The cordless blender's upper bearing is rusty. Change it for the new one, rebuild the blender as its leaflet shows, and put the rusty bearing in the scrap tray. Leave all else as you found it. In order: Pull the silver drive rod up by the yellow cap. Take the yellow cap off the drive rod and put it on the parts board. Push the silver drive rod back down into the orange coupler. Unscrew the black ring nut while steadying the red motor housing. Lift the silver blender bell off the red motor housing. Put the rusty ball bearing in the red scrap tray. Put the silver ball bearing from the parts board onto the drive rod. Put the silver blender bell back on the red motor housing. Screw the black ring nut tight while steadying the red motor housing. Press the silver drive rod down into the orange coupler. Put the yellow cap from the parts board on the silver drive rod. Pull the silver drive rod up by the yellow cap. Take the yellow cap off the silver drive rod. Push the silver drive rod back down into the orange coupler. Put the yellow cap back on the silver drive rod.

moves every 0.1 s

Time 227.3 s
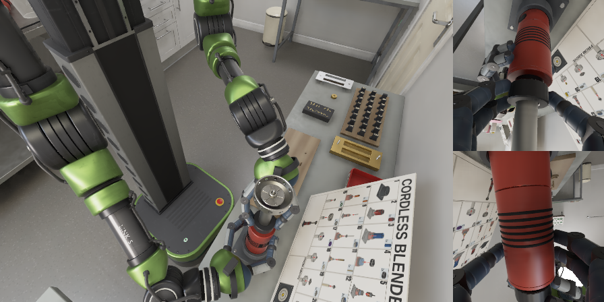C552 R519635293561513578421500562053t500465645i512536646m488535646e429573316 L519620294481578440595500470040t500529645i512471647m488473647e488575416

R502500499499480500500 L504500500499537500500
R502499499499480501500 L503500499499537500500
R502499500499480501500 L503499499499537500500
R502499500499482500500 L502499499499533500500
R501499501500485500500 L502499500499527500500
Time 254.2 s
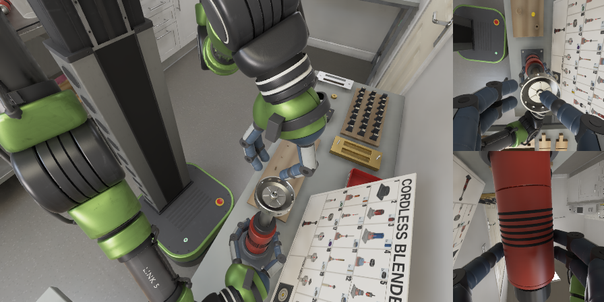C552 R519635292534513593406500535053t500465645i512535647m488535647e447564294 L519577302501600499579499438027t500523646i512479647m488479647e494570384

L545507553
L543521550501498500500
L537536544501497500500
L528550534500495500500
L520561526500495500500
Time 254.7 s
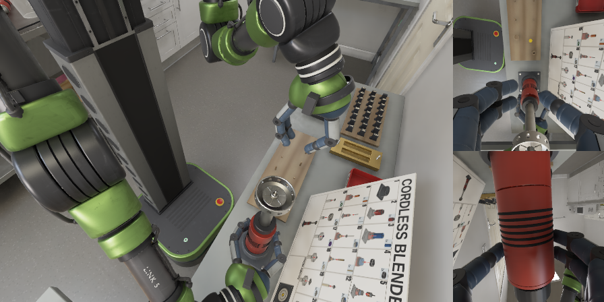C552 R520635292534514593406500535053t500465645i512535647m488535647e447564294 L535586321500600500580500440026t500522646i512479647m488479647e494574401

L514567520500494500500
L511570516500494499500
L510571515500494499500
L511572514500494499500
L510573514499494500500
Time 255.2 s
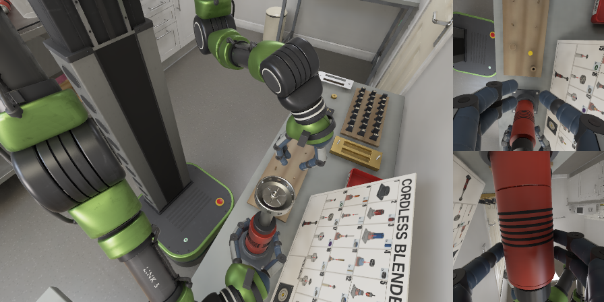C552 R520635292534514593406500535053t500465645i512535647m488535647e447564293 L540614327500600500585500447026t500522646i512479647m488479647e489575413

L509572514499493500500
L509570514499493500500
L508565513499494499500
L507554511500495499500
L505540508
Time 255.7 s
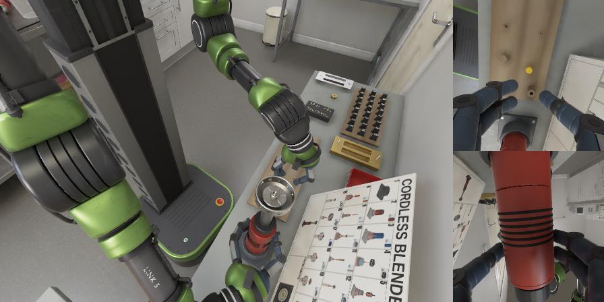C552 R520635292534514593406500535053t500465645i512535647m488535647e447564293 L544641332500600500589500455026t500522646i512479647m488479647e488575416

L503524505
hold
hold
hold
hold
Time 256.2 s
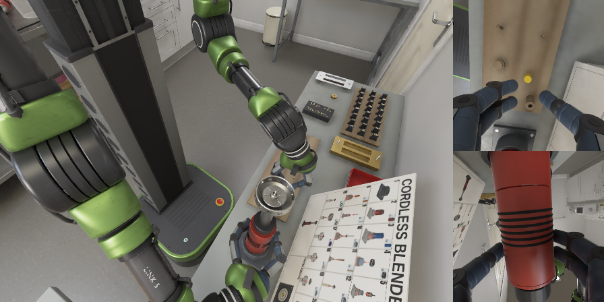C552 R520635292534514593406500535053t500465645i512535647m488535647e447564293 L545647333501600500590500456026t500522646i512479647m488479647e488575415

L500509501
L501519500
L501526500
L501527500
L501524500
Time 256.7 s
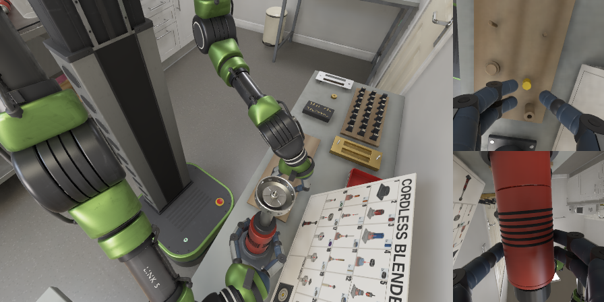C552 R520635292534514593406500535053t500465645i512535647m488535647e447564293 L545655333501600500590500456026t500522646i512479647m488479647e489575414

L501521500
L500519501
L500516501
L499511501
hold
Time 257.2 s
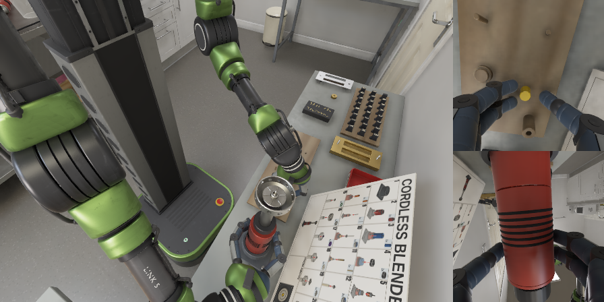C552 R520635292534514593406500535053t500465645i512535647m488535647e447564293 L545662333501600500590500456026t500522646i512479647m488479647e491575411

hold
L500500501
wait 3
Lt500495500i500505500m500504500
Lt500496499i500503499m500502499
L500500501t500491497i500507498m500506498
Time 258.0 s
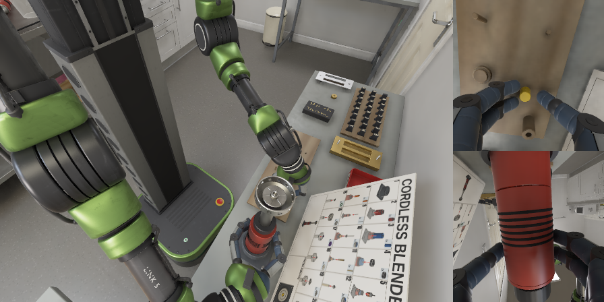C552 R520635292534514593406500535053t500465645i512535647m488535647e447564293 L545662333501600500590499456019t500518645i512482646m488482646e491575411

Lt500498499i500502499m500501499
Lt500494498i500505499m500505499
Lt500502501i500500501m500500501
Lt500499500i500501500m500501500
Lt500493498i500505499m500504499
Lt500500501i500501500m500500501
L499500501t500497499i500503499m500503499
